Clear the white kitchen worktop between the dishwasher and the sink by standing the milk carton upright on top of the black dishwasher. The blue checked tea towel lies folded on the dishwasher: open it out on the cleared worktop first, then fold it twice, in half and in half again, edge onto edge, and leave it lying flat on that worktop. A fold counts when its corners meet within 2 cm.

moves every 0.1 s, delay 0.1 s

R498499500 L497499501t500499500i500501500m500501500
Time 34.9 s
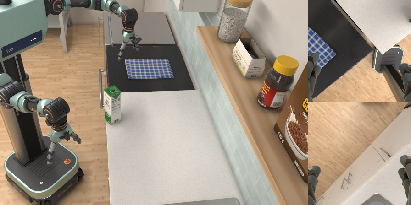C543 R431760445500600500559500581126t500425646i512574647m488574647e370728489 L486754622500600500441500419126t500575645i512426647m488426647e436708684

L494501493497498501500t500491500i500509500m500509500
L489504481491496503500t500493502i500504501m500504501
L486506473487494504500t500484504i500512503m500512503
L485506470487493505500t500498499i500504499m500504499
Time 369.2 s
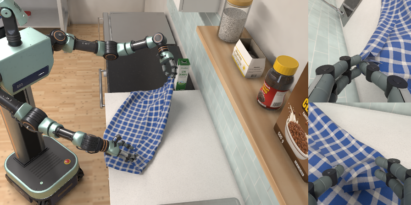C543 R502812487586547519529484406050t500466645i512533646m488533646e378786509 L551770595534550420437575521000t500508647i512495647m488496648e457769648

R502509500
R499508500
R498504500
R497503500m500499500
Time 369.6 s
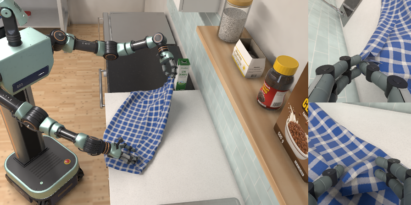C543 R504817487587547518528484405050t500466645i512533646m488533646e380783508 L551770595534550420437575521000t500508647i512495647m488496648e457769648

Rt500505500i500496500m500495500
R497500501499500499500
Rt500505500i500495500m500495500
R497498501498500499500t500505500i500496500m500495500
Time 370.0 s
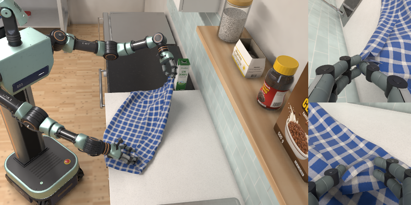C543 R504818487587546518528483406043t500469645i512530646m488529646e380783508 L551770595534550420437575521000t500508647i512495647m488496648e457769648

R498498500497500499500t500505500i500495500m500495500
R498499500t500505500i500496500m500495500
R497498500498500499500t500505500i500496500m500495500
R497498500497500499500t500505500i500496500m500495500
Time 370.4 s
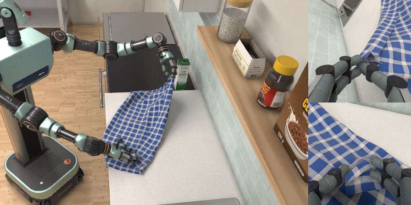C543 R504818487587546516528480406032t500475645i512525646m488523646e379784509 L551770595534550420437575521000t500508647i512495647m488496648e457769648

R497499501496500499500t500505500i500496500m500495500
R497498501496500498500t500505500i500496500m500495500
R498498501497500499500t500505500i500496500m500495500
R498499500t500505500i500496500m500495500
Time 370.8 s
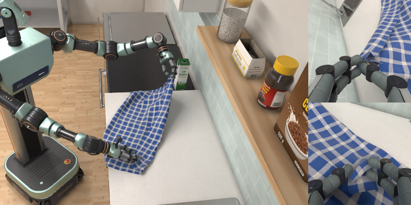C543 R504818487588545514528474407021t500481645i512521646m488518646e378787510 L551770595534550420437575521000t500508647i512495647m488496648e457769648

R498498500499500499500t500505500i500496500m500495500
Rt500505500i500496500m500495500
Rt500505500i500496500m500495500
Rt500505500i500496500m500495500
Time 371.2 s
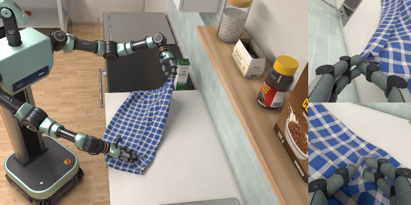C543 R504818487588545513528473408011t500487645i512516646m488512647e378787511 L551770595534550420437575521000t500508647i512495647m488496648e457769648

R497498500t500505500i500496500m500495500
Rt500505500i500496500m500495500
Rt500505500i500496500m500494500
Rt500506499i500496500m500494499
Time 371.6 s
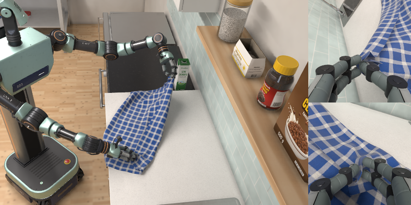C543 R503818487588545513528473408002t500491646i512512647m488508648e378787511 L551770595534550420437575521000t500508647i512495647m488496648e457769648

R498499500t500507499i500495500m500492499
Rt500502499i500494500m500496499
Ri500494499m500496498
R498498500i500493499
R498495500i500493499
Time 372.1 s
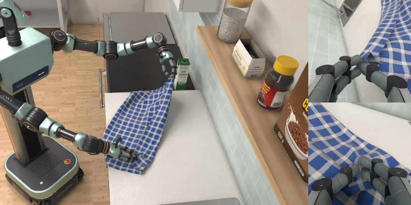C543 R503818487588545513528473408001t500491647i512509648m488508648e378787511 L551770595534550420437575521000t500508647i512495647m488496648e457769648

R498493500i500493499
R498490501t500504498i500497498
R498488501t500511495i500493496m500491496
R498487500t500517492i500488494m500486494
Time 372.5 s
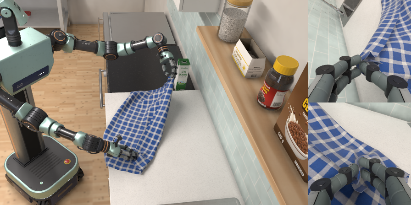C543 R503815487588545513528473408000t500490647i512507648m488508648e378787511 L551770595534550420437575521000t500508647i512495647m488496648e457769647

R498486500t500521489i500484492m500483492
R498488500
R498494500
Rt500520490i500485493
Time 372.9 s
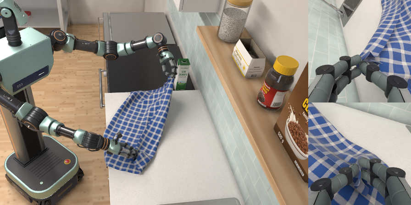C543 R503810487588545513528473408000t500491646i512506647m488507648e378787511 L551770595534550420437575521000t500508647i512495647m488496648e457769648

hold
hold
hold
hold
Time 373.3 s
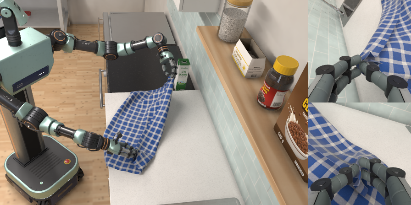C543 R503810487588545513528473408000t500491646i512506647m488507648e378787511 L551770595534550420437575521000t500508647i512495647m488496648e457769648

hold
R497496499501500500500
R497493498502499499500 L498497500
R497488496503498497500 L497496499
R497484494504497497500 L497495498
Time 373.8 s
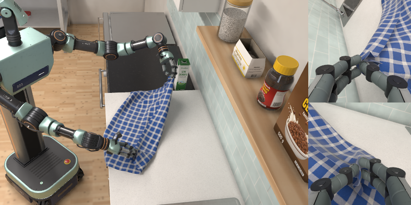C543 R503809487589544515528474408000t500491646i512506647m488507648e378787511 L551770595534550420437575521000t500508647i512495647m488496648e457769647

R496479492504496496500 L498494498
R496476491505496495500 L498493498
R497473491505497494500 L497492497
R497472490504498494500 L497491497
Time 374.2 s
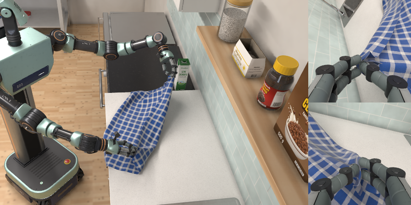C543 R503799483590537522532478408000t500491646i512506647m488507648e378785506 L551768594534550420437575521000t500508647i512495647m488496648e457769647

R497471491503499494500 L498490497
R497471491503501494500 L498490497
R497470491502502494500 L497490497
R497470492501502494500 L497490496
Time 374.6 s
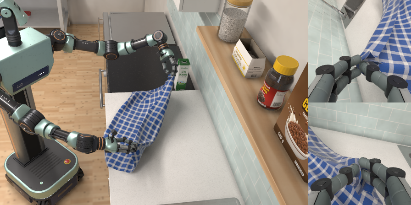C543 R502787479593527524530480407000t500491646i512506647m488507648e378783502 L551764593534550420437575521000t500508647i512495647m488496648e458767645

R498471493502501494500 L497490496
R499471492502501495500 L498489496
R499470491501501496500 L498488496
R499470492500501497500 L497489496
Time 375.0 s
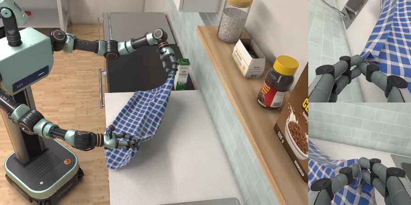C543 R502774476595520523526480406000t500491646i512506647m488507648e378781500 L550760591534550420437575521000t500508647i512495647m488496648e459766644

R500471493500501498500 L497488496
R501471493 L497487496
R501472494 L497488496
R501473494 L497489496
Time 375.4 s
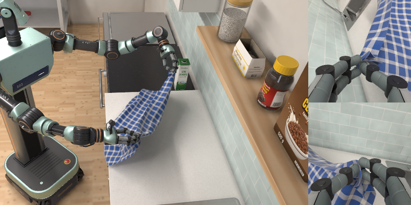C543 R504762472596517522525479405000t500491646i512506647m488507648e380774497 L550755589534550420437575521000t500508647i512495647m488496648e460764642

R500477495 L498490496
R499481496 L498491497
R499487497 L498493497
R499491498
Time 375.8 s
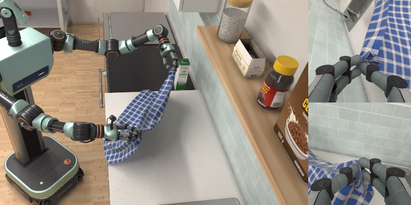C543 R505753470596518522525479405000t500491646i512506647m488507648e381766495 L550752588534550420437575521000t500508647i512495647m488496648e461762640

R498495499 L497497500
hold
L498498500
hold
